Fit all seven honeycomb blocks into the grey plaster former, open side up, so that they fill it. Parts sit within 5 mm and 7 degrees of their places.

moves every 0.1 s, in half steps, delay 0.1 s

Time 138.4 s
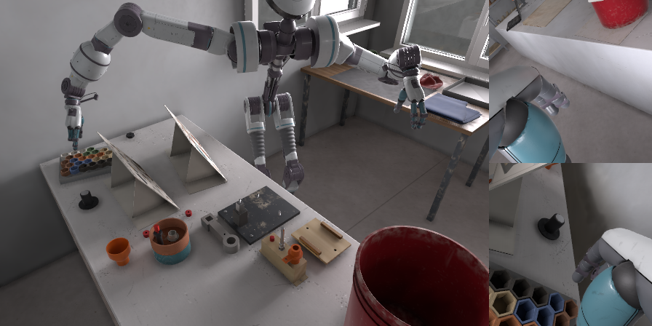C536 R296713597481598497517500401058t521504653i522611655m509555593e378582629 L670678573500600500480500598119t521514652i530370654m506370654e696676695

hold
hold
hold
hold
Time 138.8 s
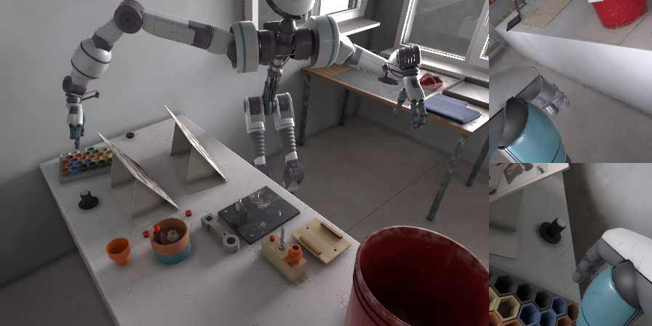C536 R296712597482598497517500401058t521504653i522611655m509555593e378582629 L670677573500600500480500598119t521514652i530370654m506370654e696676695

hold
hold
hold
hold
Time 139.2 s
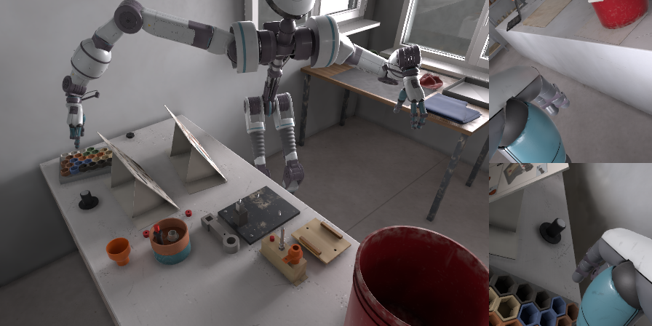C536 R296712598482598497517500401058t521504653i522611655m509555593e378582629 L670677573500600500480500598119t521514652i530370654m506370654e696676695

hold
hold
hold
hold
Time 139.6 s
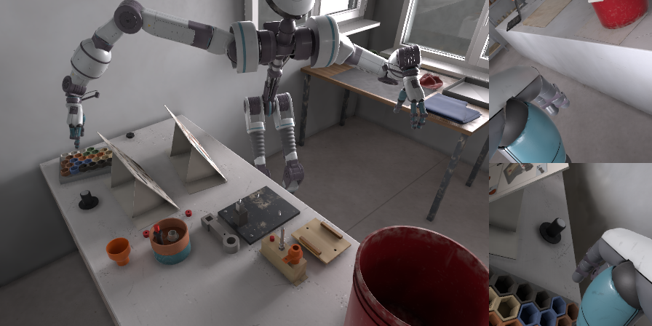C536 R296712598482598497517500401058t521504653i522611655m509555593e378582629 L670677573500600500480500598119t521514652i530370654m506370654e696676695

hold
hold
hold
hold
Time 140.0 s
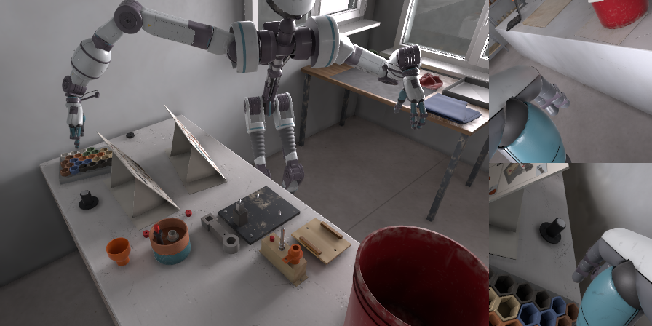C536 R296712598482598497517500401058t521504653i522611655m509555593e378582629 L670677573500600500480500598119t521514652i530370654m506370654e696676695

done
